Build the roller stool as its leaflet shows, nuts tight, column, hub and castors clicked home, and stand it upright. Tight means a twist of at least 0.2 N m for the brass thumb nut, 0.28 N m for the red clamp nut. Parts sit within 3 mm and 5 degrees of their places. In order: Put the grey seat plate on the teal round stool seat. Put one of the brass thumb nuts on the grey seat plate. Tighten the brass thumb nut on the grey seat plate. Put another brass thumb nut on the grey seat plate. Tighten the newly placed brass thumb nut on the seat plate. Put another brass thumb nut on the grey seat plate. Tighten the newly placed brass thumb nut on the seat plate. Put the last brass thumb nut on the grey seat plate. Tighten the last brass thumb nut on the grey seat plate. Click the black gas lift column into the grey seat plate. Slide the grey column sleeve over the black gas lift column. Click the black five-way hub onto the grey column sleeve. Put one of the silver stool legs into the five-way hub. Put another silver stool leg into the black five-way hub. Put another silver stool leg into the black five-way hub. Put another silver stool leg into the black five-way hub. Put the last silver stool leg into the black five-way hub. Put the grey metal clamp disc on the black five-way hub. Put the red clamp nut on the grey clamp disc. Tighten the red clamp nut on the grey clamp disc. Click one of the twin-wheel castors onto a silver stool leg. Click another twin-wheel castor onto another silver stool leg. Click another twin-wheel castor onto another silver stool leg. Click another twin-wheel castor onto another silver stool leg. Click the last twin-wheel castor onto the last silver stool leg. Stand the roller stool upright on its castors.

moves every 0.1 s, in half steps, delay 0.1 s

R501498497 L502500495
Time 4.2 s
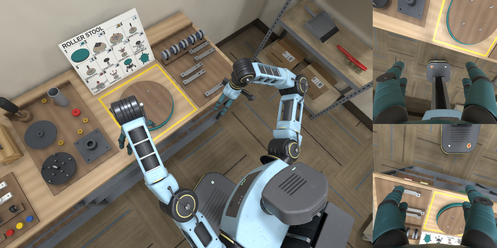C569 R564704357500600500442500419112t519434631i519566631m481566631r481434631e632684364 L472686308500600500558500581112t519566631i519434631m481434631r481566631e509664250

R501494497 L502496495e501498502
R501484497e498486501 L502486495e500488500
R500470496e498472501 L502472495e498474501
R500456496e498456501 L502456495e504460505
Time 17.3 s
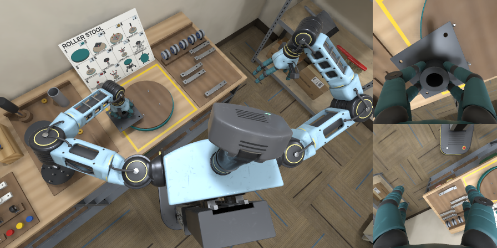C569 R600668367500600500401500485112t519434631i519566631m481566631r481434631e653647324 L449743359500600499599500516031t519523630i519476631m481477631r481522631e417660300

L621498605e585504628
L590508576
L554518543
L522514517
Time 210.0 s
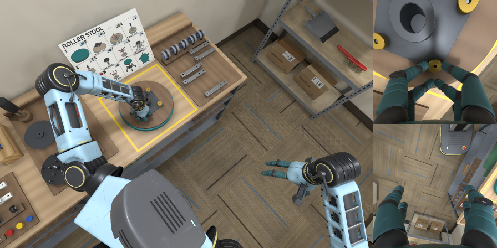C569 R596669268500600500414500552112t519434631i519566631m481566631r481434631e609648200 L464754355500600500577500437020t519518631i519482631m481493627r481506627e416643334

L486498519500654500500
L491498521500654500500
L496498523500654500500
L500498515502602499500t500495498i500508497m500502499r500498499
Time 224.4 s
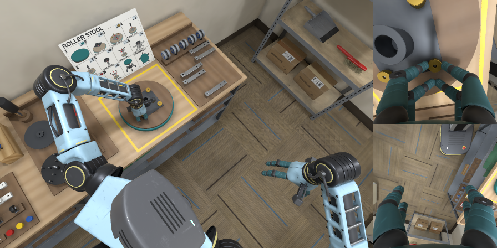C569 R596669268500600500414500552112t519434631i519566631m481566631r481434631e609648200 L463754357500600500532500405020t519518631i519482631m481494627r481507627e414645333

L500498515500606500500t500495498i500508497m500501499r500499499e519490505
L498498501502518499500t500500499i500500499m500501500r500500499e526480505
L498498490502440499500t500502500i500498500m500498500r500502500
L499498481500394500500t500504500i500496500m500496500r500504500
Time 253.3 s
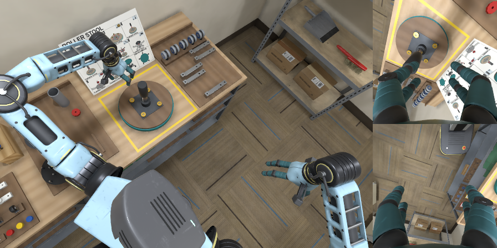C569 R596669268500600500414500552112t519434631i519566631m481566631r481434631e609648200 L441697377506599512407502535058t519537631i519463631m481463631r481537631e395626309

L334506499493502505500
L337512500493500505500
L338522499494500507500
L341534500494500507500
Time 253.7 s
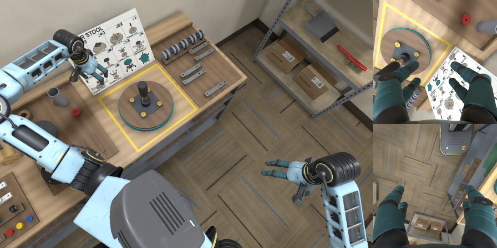C569 R596669268500600500414500552112t519434631i519566631m481566631r481434631e609648200 L415699377505600508407502536058t519537631i519463631m481463631r481537631e387630301

L343544500494500507500
L347556500494500507500
L350568501494500507500
L354578500494500507500
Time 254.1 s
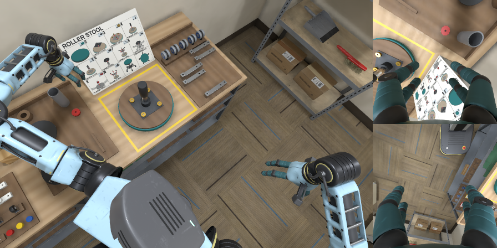C569 R596669268500600500414500552112t519434631i519566631m481566631r481434631e609648200 L389708377504600505407502536058t519537631i519463631m481463631r481537631e384634300

L356586501494500507500
L362590499
L373588499496500506500
L406576496
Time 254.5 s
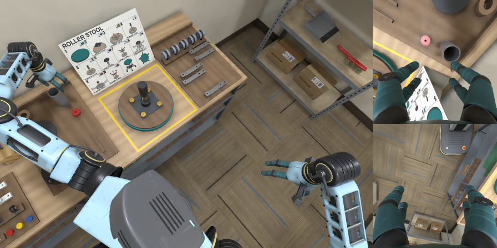C569 R596669268500600500414500552112t519434631i519566631m481566631r481434631e609648200 L366722378502600501407502537058t519537631i519463631m481463631r481537631e383645306

L445560496498500505500
L474536495
hold
L497504497
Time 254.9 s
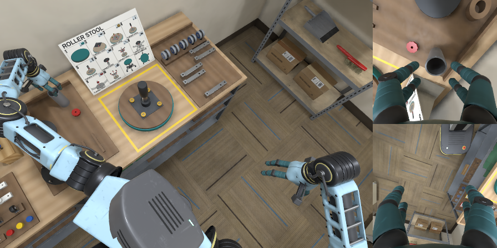C569 R596669268500600500414500552112t519434631i519566631m481566631r481434631e609648200 L359730378501600500407501537058t519537631i519463631m481463631r481537631e383652309

hold
hold
hold
hold
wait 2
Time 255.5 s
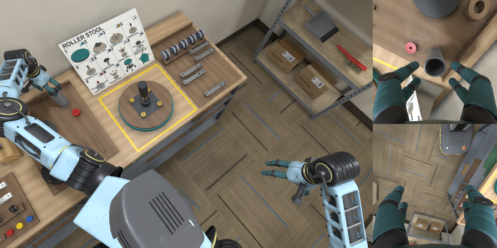C569 R596669268500600500414500552112t519434631i519566631m481566631r481434631e609648200 L359731378500600500407500537058t519537631i519463631m481463631r481537631e384652309

hold
L502496495
hold
hold
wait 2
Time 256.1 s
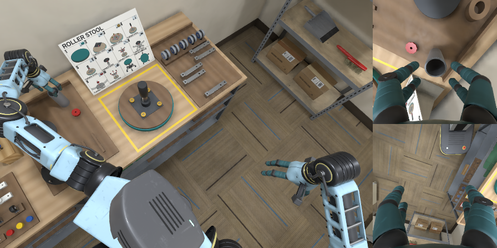C569 R596669268500600500414500552112t519434631i519566631m481566631r481434631e609648200 L359730377500600500407500537058t519537631i519463631m481463631r481537631e383651308

L499516498
L499536496
L499550496
L499552496
L499542498
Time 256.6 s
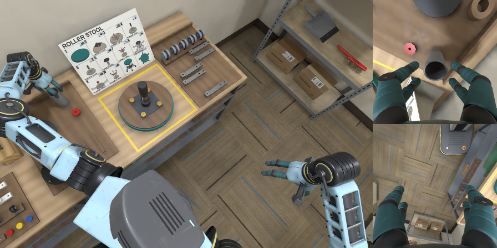C569 R596669268500600500414500552112t519434631i519566631m481566631r481434631e609648200 L359735377500600500407500537058t519537631i519463631m481463631r481537631e384654309

L501528497
L501514497
hold
hold
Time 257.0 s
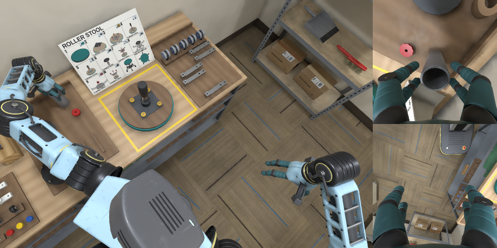C569 R596669268500600500414500552112t519434631i519566631m481566631r481434631e609648200 L359741377500600500407500537058t519537631i519463631m481463631r481537631e384658311

Lt500494500i500506500m500506500r500494500
Lt500488500i500512500m500512500r500488500
Lt500488500i500512500m500512500r500488500
Lt500488500i500512500m500512500r500488500
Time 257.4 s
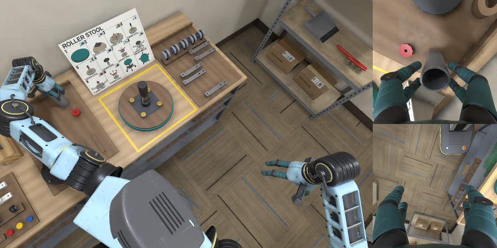C569 R596669268500600500414500552112t519434631i519566631m481566631r481434631e609648200 L359741377500600500407500537040t519527631i519471631m481472631r481528631e384658311

Lt500498500i500502500m500502500r500498500
Lt499494498i500512496m500513496r500489497
Lt499486495i500524491m500525491r500477492
Lr500478492
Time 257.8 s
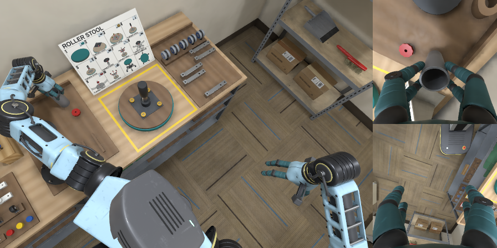C569 R596669268500600500414500552112t519434631i519566631m481566631r481434631e609648200 L359741377500600500407500537034t519525631i519475631m481474631r481526631e384658311

Li500521493m500522493
hold
Lt500487496m500523492
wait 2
L507478495
L517456495
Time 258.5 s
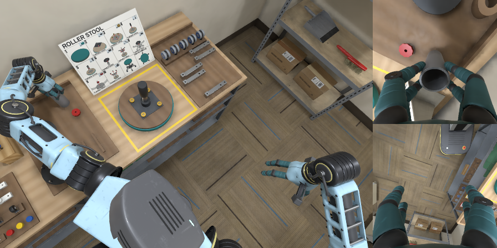C569 R596669268500600500414500552112t519434631i519566631m481566631r481434631e609648200 L359741377500600500407500537033t519524630i519476630m481474631r481525630e384658311

L552432497
L588420495
L618412494t499485495i500524491m500526490r500476491
L635410494t499483494i500527489m500529488r500473489
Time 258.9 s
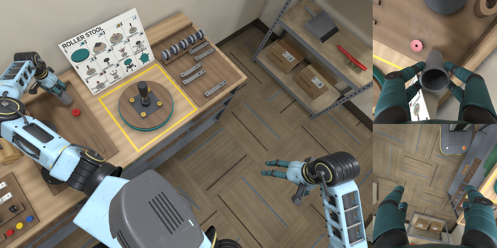C569 R596669268500600500414500552112t519434631i519566631m481566631r481434631e609648200 L368731377499600500407499537033t519524630i519476630m481474631r481525630e383649308

L642410494t499481493i500530487m500532486r500470487e505448481
L642410494
L642410494
L642410494
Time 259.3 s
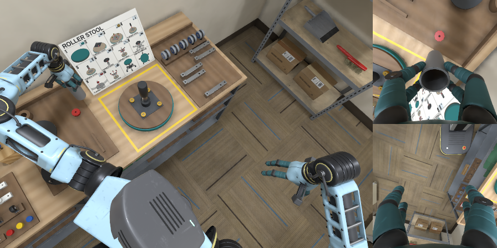C569 R596669268500600500414500552112t519434631i519566631m481566631r481434631e609648200 L394714377499600501407499537032t519524630i519476630m481474631r481524630e385637304

L644410495
L644410495499498498500
L642410495
L642410494
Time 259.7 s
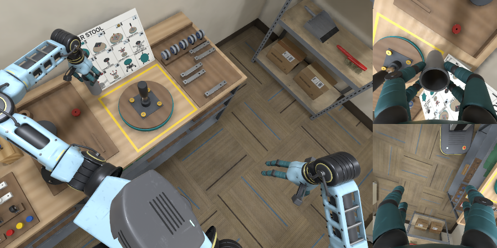C569 R596669268500600500414500552112t519434631i519566631m481566631r481434631e609648200 L418699377499600500407499536031t519524630i519476630m481474631r481524630e388634307

L640410494
L642412494
L646420494
L652432494
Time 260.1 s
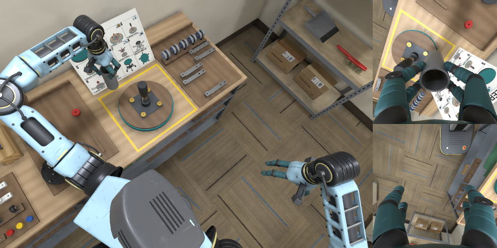C569 R596669268500600500414500552112t519434631i519566631m481566631r481434631e609648200 L442685377498600500406498535031t519523630i519476630m481474631r481525630e399626313

L654454493
L646476494e596466537
L607502494e565494534
L563518497e534508527
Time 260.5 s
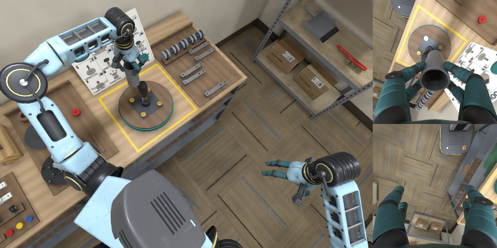C569 R597669268500600500414500552112t519434631i519566631m481566631r481434631e609648200 L465680376498600500407498536031t519523630i519476630m481474631r481525630e415619319

L525518499e510512515
hold
L499502498
hold
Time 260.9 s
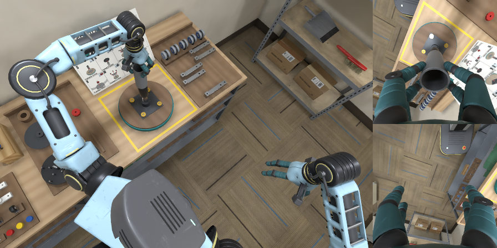C569 R596669268500600500414500552112t519434631i519566631m481566631r481434631e609648200 L469682376500600500407499536031t519523630i519476630m481474631r481525630e416620321

hold
hold
hold
hold
hold
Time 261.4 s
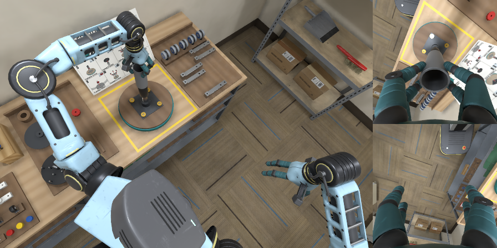C569 R596669268500600500414500552112t519434631i519566631m481566631r481434631e609648200 L469682376500600500407500536031t519523630i519476630m481474631r481525630e416620321

hold
hold
L497500499
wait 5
L497502497
L497504497
L497508497
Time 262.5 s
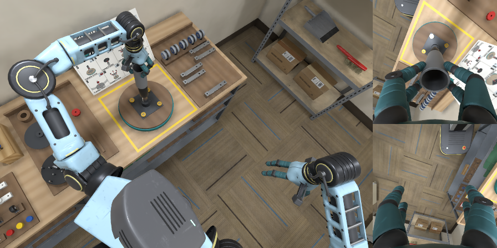C569 R596669268500600500414500552112t519434631i519566631m481566631r481434631e609648200 L468683376500600500407500536031t519523630i519476630m481474631r481525630e415620321

L497512499
L497514499
L497514499
L497514499
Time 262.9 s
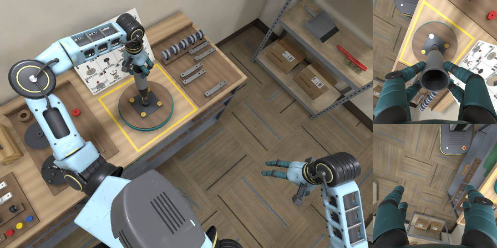C569 R596669268500600500414500552112t519434631i519566631m481566631r481434631e609648200 L468685377500600500407500536031t519523630i519476630m481474630r481525630e415621322

L497514497
L497512497
L497510497
L499508498t499483494i500529488m500533485r500469486
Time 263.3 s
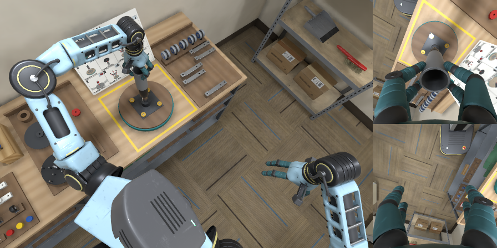C569 R596669268500600500414500552112t519434631i519566631m481566631r481434631e609648200 L468687377500600500407500536031t519523630i519476630m481474630r481525630e415621322

L499506498
hold
hold
hold
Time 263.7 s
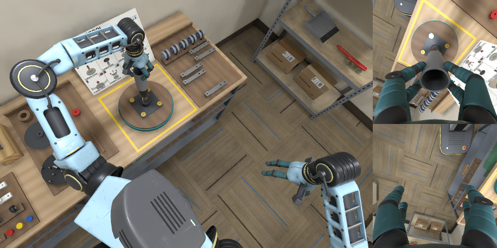C569 R596669268500600500414500552112t519434631i519566631m481566631r481434631e609648200 L468688377500600500407500536031t520523630i519476630m481474630r481525630e415622322

L499506496
L499516496
L497534497498498501500
L497550499
L497562499
